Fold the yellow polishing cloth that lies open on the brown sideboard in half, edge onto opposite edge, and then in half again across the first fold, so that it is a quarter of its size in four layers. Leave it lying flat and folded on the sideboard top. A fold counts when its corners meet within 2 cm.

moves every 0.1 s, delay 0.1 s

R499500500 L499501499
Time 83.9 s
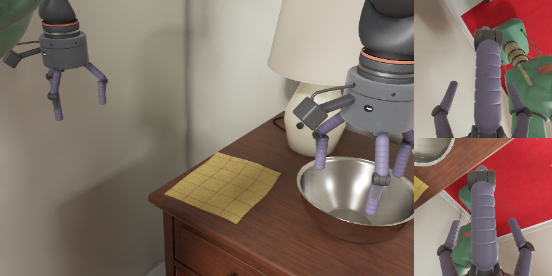C528 R549573361500600500578500437102e484490308 L433583440500600500578500437102e365484402

R495504513501497498500 L507502494501497498500
R488509535503493496460 L519505485504493495460
R482514554505490494460 L531508477506490493460
R479516563506488492460 L536511474507488492460
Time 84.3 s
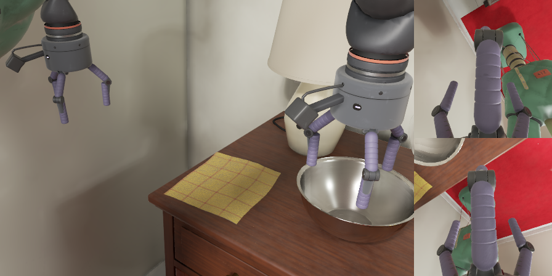C528 R546576370503600503581499442096e483490311 L439585436504600504582499442102e367484401

R479517565507487492460 L538511474506487491500
R478517565507487492460 L539512475506487491500
R479518565507487492473 L540512477507488491460
R479518565507487492500 L540513478507488491460
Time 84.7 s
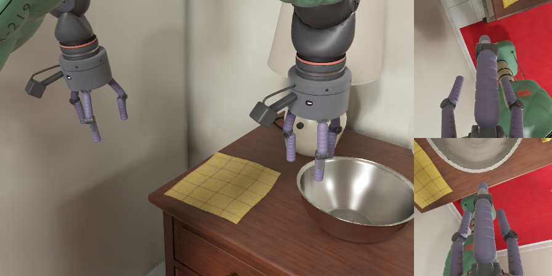C528 R539581393512599511589495455039e483492320 L453589428512598513589495455062e374485398

R480520565507487492500 L540514480507488491473
R481520565507487492500 L540515481506487490500
R481521565507487492500 L541517484506487490500
R482522565508487492500 L541518487507487491500
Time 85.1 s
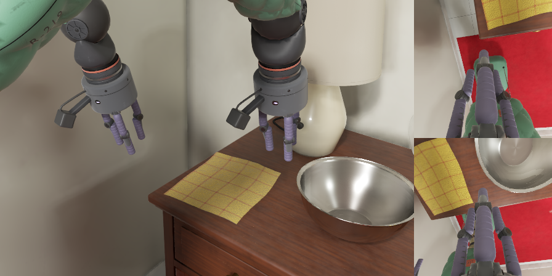C528 R532588415518596521594489469035e482496332 L467594422519595523594489469035e384488395

R483523564508487492500 L541520490507487491500
R484525563507487492500 L541522492507488491500
R485527563507487492500 L539525496506488491500
R486530563507487491500 L537527500506489492500
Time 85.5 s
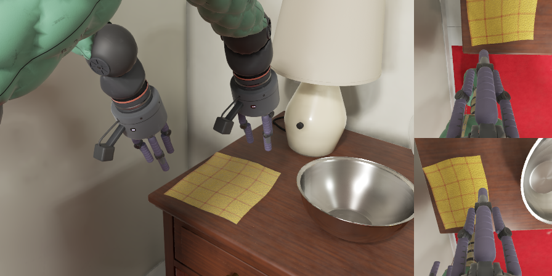C528 R526597438522592531597483482035e482504345 L482601419524591534597482482035e397495393

R489534561506490493500 L534529503505490493500
R491537559505493495500 L531531506504492494500
R496540551503496497500 L526531509503495496500
R500540541 L520530511
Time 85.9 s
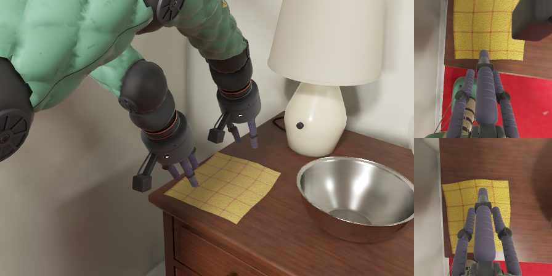C528 R523609458524589539597477491035e481517360 L493611421526587541597476491035e409505392

R503531527 L512523509
R502518514 L505513506
hold
R500501500
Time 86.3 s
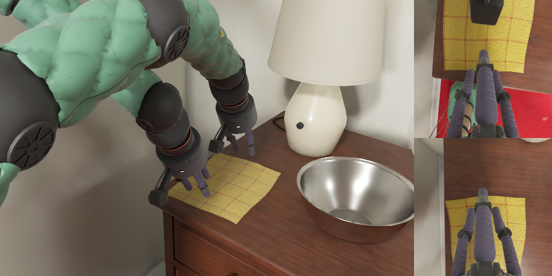C528 R523617465525589539597477491035e481526367 L497617424526587542596475491035e413510394

hold
hold
hold
L499501499
L498501499
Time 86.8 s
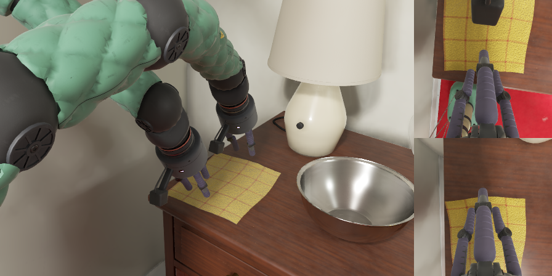C528 R524617465525588540597477491035e481526367 L497617424526587542596475491035e412510394

hold
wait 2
R499503499 L500503499
R503511502 L501511500
R506519505 L502519501500501500500
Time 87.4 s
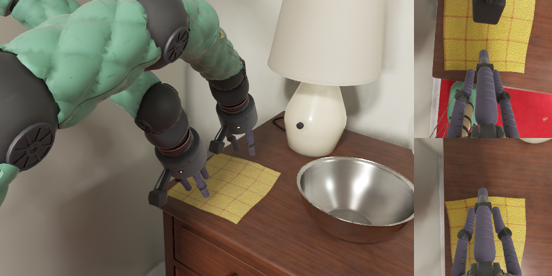C528 R524617465525588540597477491035e481527367 L497617424526587542596475491035e413511394

R507523507 L502524502
R506521506501501500500 L502522502
R503516503 L501517501
R501512501 L499513499
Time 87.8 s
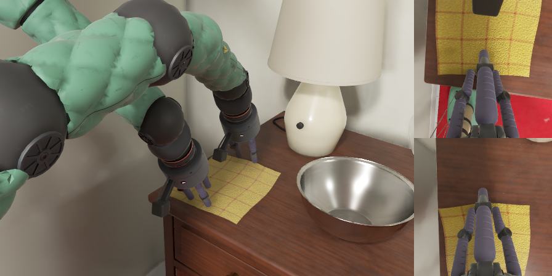C528 R526625467525588540597477491035e482534370 L498625424527587542596475490035e416515395

R499509500 L498512499
R499510499 L498511499
L498509499
R499510499499500500490 L498509499500501500490
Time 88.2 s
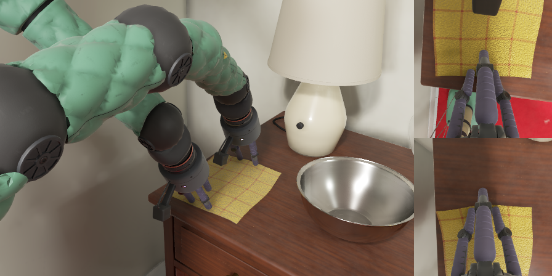C528 R526625468526588540597476490035e483534370 L498625424527586542596475490035e416516395

R498510499499500500490 L498509498500501500490
R498510498499500500490 L497508498500500500490
R497509498 L497508497
R497509497500500500490 L497507497499500501490
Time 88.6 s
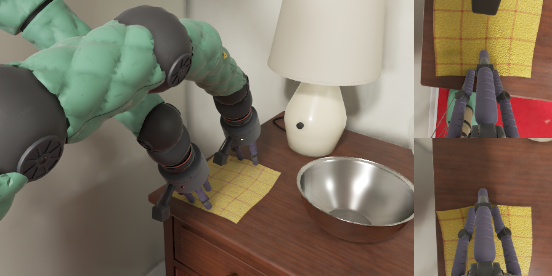C528 R527625468526588540597476490025e482534370 L498625424528586543596474490025e416516395

R497508497500499500490 L497507497499500501490
R496509496499499500490 L497507497500500501490
R496509496499500501490 L497507498500500500493
R496509497499500501490 L497507498500500500495
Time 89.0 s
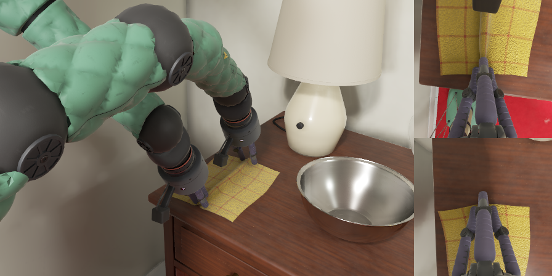C528 R526626467526588540597476490015e483534370 L498626424527586543596475490008e416516394

R497508497499500501493 L497506498
R497507497499500500495 L497507497
R498507498
L497508497499500501490
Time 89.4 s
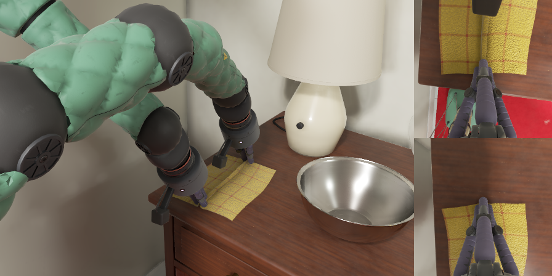C528 R526626467526588540597476490005e483534369 L497626423528586543596474490005e416516394

hold
hold
R498506499499500501490 L496506498
R496499500 L495500499500501502500
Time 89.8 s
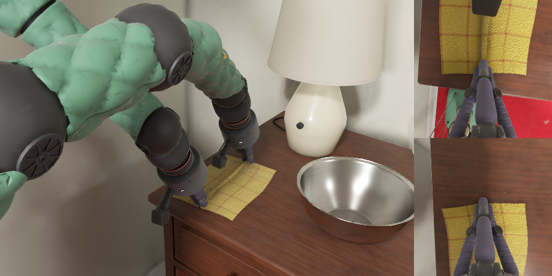C528 R526626467526588540597476490004e482534370 L497626423528586543596474490005e416516394

R493490501501500502500 L492491501501501503500
R488479505503500505500 L488479504503501506500
R485469508507500509500 L484468508506500509500
R480464511509500512500 L478465511508500512500
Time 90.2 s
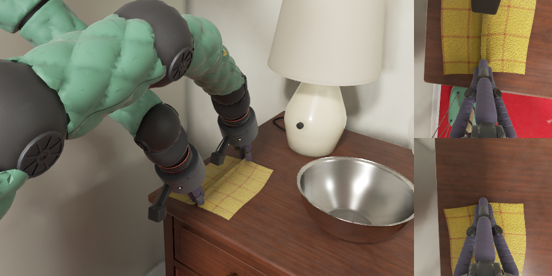C528 R523622468523588542597480490004e482530368 L495622424525586544597478488005e413512394

R477465513510501514500 L474466515509501514500
R472469516510501515500 L470469517510501515500
R469472519510501515500 L467472520511501516500
R466478520511501515500 L464479521511501516500
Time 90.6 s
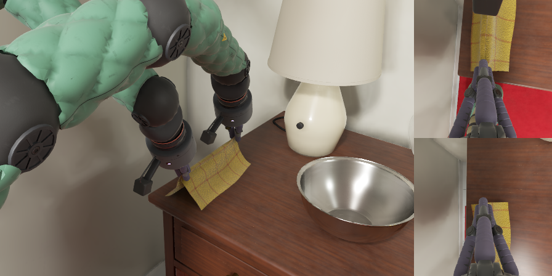C528 R516610472509586551599497487004e481524366 L486610429511584553599495486005e409506393

R467484519511501515500 L466484521511501515500
R477491513508501511500 L475491514508501511500
L487496507
R496499501
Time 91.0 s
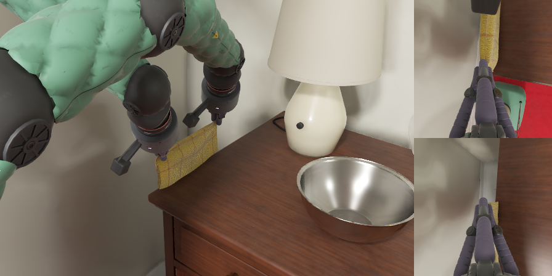C528 R506605478497580560598514486004e480522366 L476605436499579562598513485004e407504393

hold
hold
hold
hold
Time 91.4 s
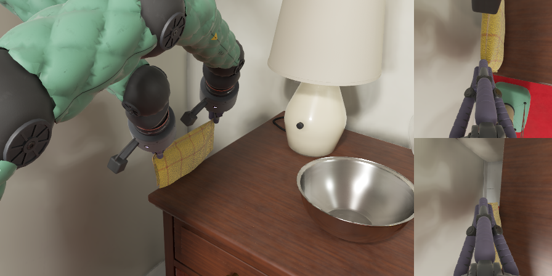C528 R505605478496580560598515486004e480522366 L475605436499578562598514485004e407504393

hold
hold
hold
hold
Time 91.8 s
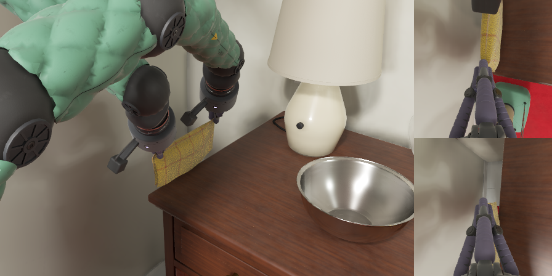C528 R505605478496580560598515486004e480522366 L475605436499578562598514485004e407504393

hold
hold
hold
hold
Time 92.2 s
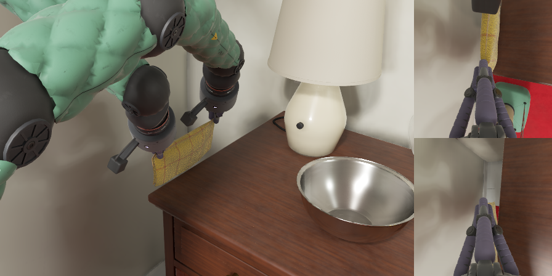C528 R505605478496580560598515486004e480522366 L475605436499578562598514485004e407504393

hold
hold
hold
hold
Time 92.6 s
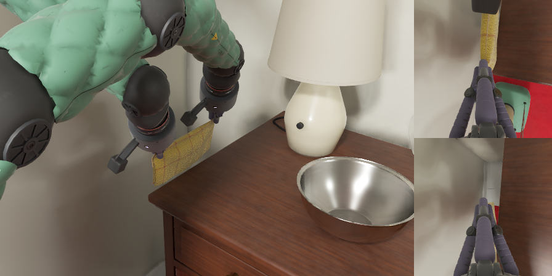C528 R505605478496580560598515486004e480522366 L475605436499578562598514485004e407504393

hold
hold
hold
hold
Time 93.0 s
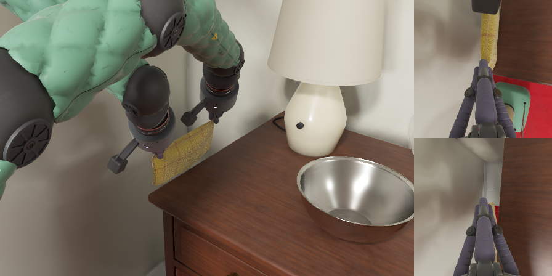C528 R505605478496580560598515486004e480522366 L475605436499578562598514485004e407504393

hold
hold
hold
hold
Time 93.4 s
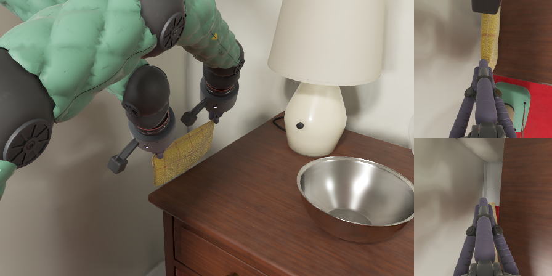C528 R505605478496580560598515486004e480522366 L475605436499578562598514485004e407504393

R510506492 L510506491
R521512483 L521512483
R531516476 L530516476
R533516475 L533516475
R532518476499500498500 L532518475499500497500
